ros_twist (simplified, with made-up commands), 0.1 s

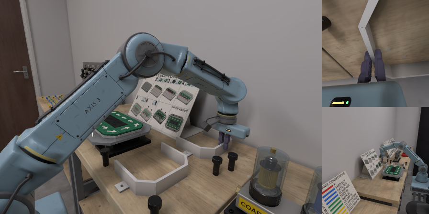R 657 -118 34, -1 1 -100, 1 100 1, 7. Base. Camera 124 -380 315, 64 73 -26, 75 -66 2

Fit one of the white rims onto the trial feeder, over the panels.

twist: {linear: {x: 0.000, y: 0.000, z: 0.090}, angular: {x: 0.00, y: 0.00, z: 0.00}}
gripper: {position: 0.000}
cmd_vel: {linear: {x: 0.000, y: 0.000}, angular: {z: 0.00}}
